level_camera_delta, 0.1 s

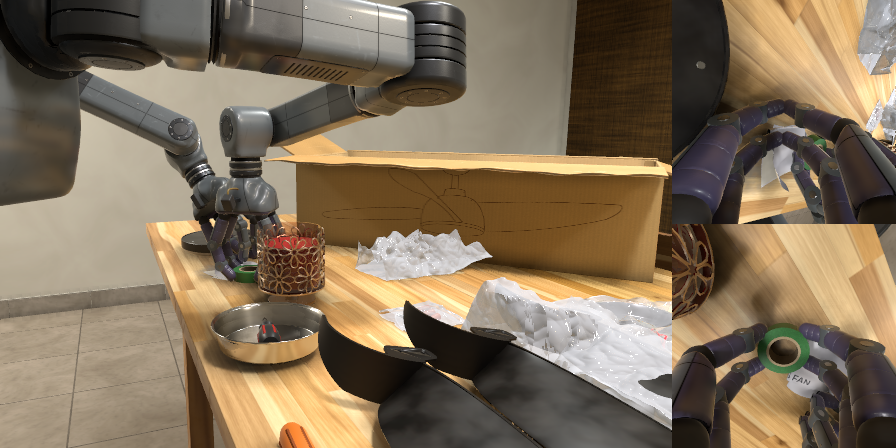R -164 276 1015, 1 100 -1, -98 1 22, 35, tips 23 -27 175, 22 27 175, -22 31 175, -22 -32 175. L -186 270 1127, 54 80 -27, 67 -60 -43, 0, tips 22 6 176, 22 -7 176, -22 -8 175, -22 5 175. Camera 296, 0 18 98, 100 0 0

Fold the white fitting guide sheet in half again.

R500497500500500500484t499514495i500480493m500478494r500522494 L500500500500500500501t500486493i500522489m500519491r500480489
